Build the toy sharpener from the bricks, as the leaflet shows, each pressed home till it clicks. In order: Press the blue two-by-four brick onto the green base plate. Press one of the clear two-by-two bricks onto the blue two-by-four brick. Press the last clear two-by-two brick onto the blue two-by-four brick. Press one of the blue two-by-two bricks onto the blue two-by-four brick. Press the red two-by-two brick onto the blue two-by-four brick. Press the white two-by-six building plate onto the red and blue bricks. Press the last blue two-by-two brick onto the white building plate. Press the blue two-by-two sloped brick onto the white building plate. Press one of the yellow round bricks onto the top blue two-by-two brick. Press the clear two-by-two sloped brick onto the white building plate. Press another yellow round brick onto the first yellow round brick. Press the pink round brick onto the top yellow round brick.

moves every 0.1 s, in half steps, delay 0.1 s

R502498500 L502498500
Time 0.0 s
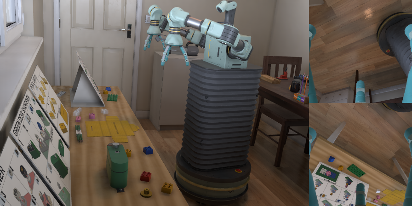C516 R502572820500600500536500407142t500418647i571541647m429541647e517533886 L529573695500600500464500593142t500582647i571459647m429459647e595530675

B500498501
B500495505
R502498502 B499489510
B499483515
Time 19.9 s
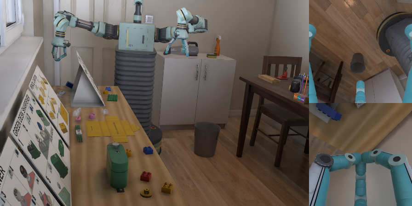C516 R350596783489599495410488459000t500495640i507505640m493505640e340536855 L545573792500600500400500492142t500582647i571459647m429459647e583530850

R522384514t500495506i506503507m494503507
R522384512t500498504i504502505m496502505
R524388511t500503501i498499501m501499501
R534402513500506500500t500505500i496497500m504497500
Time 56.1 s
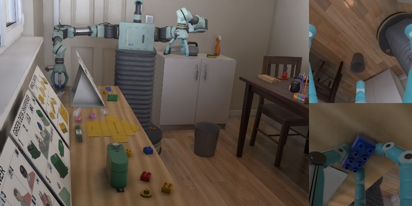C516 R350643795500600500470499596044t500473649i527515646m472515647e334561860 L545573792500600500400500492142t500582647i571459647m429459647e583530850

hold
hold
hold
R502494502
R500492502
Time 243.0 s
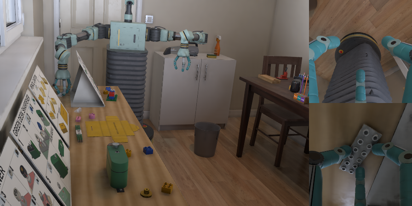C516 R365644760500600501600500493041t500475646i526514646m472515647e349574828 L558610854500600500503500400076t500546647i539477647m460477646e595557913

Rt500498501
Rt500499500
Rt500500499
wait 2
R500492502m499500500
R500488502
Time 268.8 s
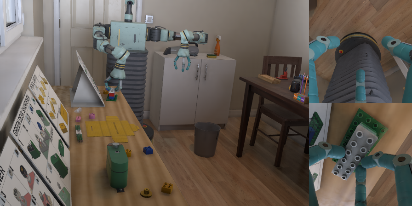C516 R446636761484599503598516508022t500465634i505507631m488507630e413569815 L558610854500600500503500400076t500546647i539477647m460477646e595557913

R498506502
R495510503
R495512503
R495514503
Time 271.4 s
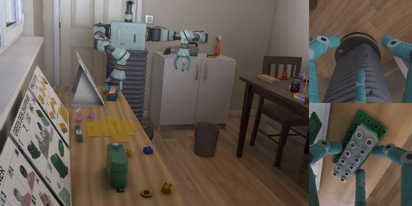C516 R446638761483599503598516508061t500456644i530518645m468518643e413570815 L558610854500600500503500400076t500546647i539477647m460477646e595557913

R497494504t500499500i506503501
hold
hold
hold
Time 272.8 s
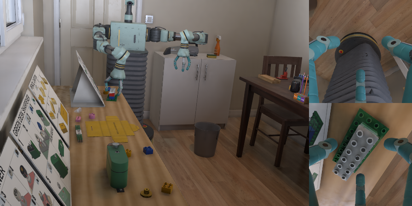C516 R446637761484599502598516508083t500450646i543525647m457524646e412570815 L558610854500600500503500400076t500546647i539477647m460477646e595558913

R497492504
hold
hold
hold
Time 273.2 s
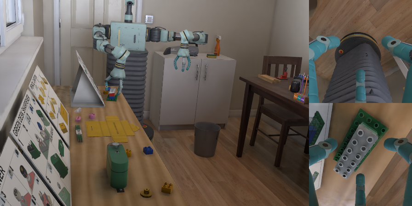C516 R446636761484599503598516508083t500450646i543525647m457524646e412569815 L558610854500600500503500400076t500546647i539477647m460477646e595558913

R497492504
R497486504
R499478504
R501472506498500498500
R505466505498502491500
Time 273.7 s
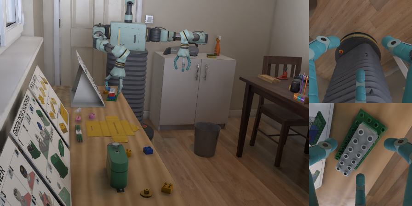C516 R446634761484599502598516508083t500450646i543525647m457524646e412569814 L558610854500600500503500400076t500546647i539477647m460477646e595558913

R507462503497504485500
R507462503498504481500
R507466503498504479500
R507472505498504481500
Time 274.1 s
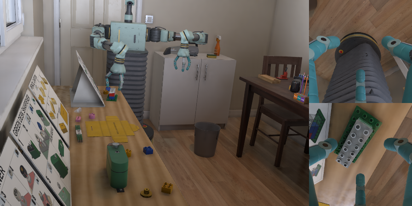C516 R448628761491600501599508506083t500450646i543525647m457524646e407566813 L558610854500600500503500400076t500546647i539477647m460477646e595558913

R507478505499502485500t500499500
R503484505498502489500
hold
hold
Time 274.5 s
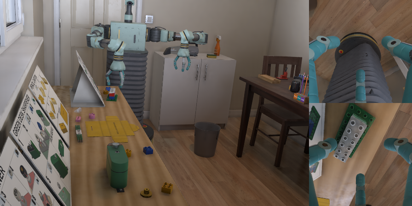C516 R450625761500600500600500505083t500450646i543525647m457524646e402566813 L558610854500600500503500400076t500546647i539477647m460477646e595558913

hold
hold
Rt500499501i502501501m498501501
Rt500491502i508504502m491505502
Rt500480502i518510502m482511502
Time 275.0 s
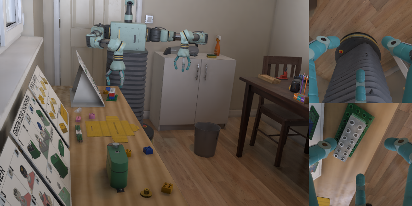C516 R450625761500600500600500504087t500449647i545526647m456525647e401566813 L558610854500600500503500400076t500546647i539477647m460477646e595558913

Rt500476501i523513500m477514500
Rt500481499i519511498m481511498
Rt500487498
Rt500493498
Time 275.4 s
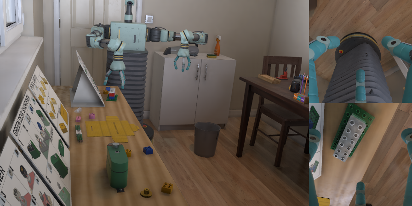C516 R450625761500600500600500504141t500422648i569540648m431540647e401566813 L558610854500600500503500400076t500546647i539477647m460477646e595558913

hold
Rt500500499
Rt500506500i496498500m504498500
hold
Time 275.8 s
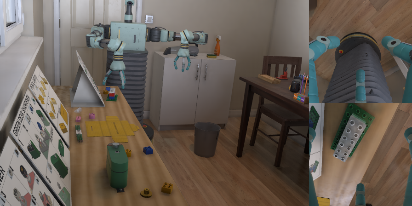C516 R450625761500600500600500504142t500419647i570540647m430540647e401566813 L558610854500600500503500400076t500546647i539477647m460477646e595558913

Rt500505500m504498500
Rt500503500i497498500m504498500
Rt500503500m504498500
Rt500503500i497498500m503498500
Rt500503499i497498499m503498499
Rm503498499
Rt500503500i497498500m504498500
Rt500503500i496498500m505497500
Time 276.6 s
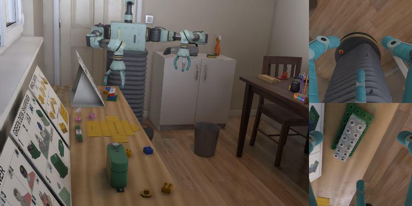C516 R450625761500600500600500504125t500429646i561535647m440535646e401566813 L558610854500600500503500400076t500546647i539477647m460477646e595558913

Rt500504500i496498500m505497500
Rt500503500i496498500m504497500
Rt500503500i496498500m505497500
Rt500503500i496498500m505497500
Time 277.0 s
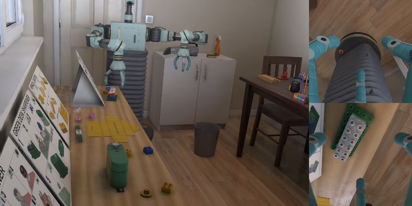C516 R450625761500600500600500504114t500433646i557533647m445531646e401566813 L558610854500600500503500400076t500546647i539477647m460477646e595558913

Rt500504500i496498500m505497500
Rt500504500i496498500m505497500
Rt500504500i496497500m505497500
Rt500504500i496497500m505497500
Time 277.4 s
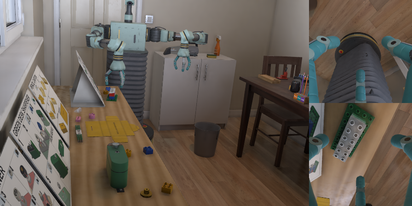C516 R450625761500600500600500504103t500438646i552530647m452528646e401566813 L558610854500600500503500400076t500546647i539477647m460477646e595558913

Rt500504500i496497500m505497500
Rt500504500i496498500m505497500
Rt500504500i496498500m505498500
Rt500504500i496498500m504498500
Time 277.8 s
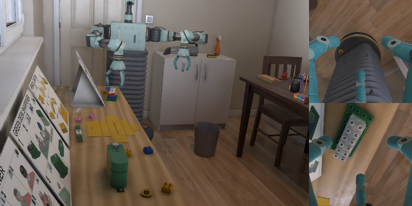C516 R450625761500600500600500504091t500443646i547527647m457524646e401566813 L558610854500600500503500400076t500546647i539477647m460477646e595558913

Rt500504500i496498500m504498500
Rt500504500i496498500m504497500
Rt500505500i496498500m504497500
Rt500505500i496497500m504497500
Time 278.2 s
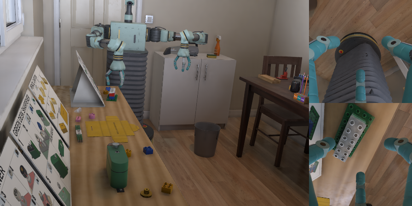C516 R450625761500600500600500504081t500448646i543525647m462522646e401566813 L558610854500600500503500400076t500546647i539477647m460477646e595558913

Rt500505500i496497500m504498500
Rt500505500i496497500m504498500
Rt500505500i496498500m504498500
Rt500505500i495498500m504498500
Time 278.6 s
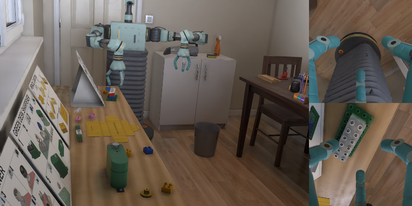C516 R450625761500600500600500504069t500454646i538522647m467519646e401566813 L558610854500600500503500400076t500546647i539477647m460477646e595558913

Rt500505500i495498500m504498500
Rt500504500i496498500m504498500
Rt500505500i496497500m504498500
Rt500504500i496497500m504498500
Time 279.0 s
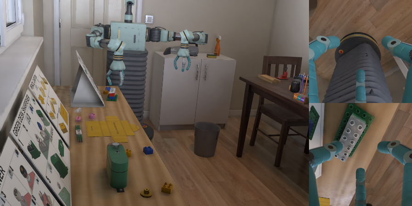C516 R450625761500600500600500504058t500460646i533519647m471517646e401566813 L558610854500600500503500400076t500546647i539477647m460477646e595558913

Rt500504500i495497500m504498500
Rt500504500i495498500m504498500
Rt500504500i495498500m504498500
Rt500504500i495497500m504498500
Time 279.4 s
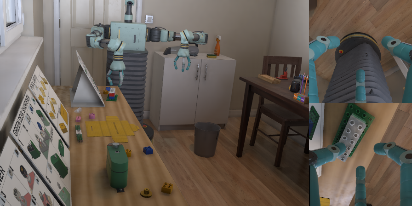C516 R450625761500600500600500504047t500465646i528516647m476514646e401566813 L558610854500600500503500400076t500546647i539477647m460477646e595558913

Rt500504500i496497500m504497500
Rt500504500i496497500m504497500
Rt500504500i495497500m504497500
Rt500504500i495497500m504498500
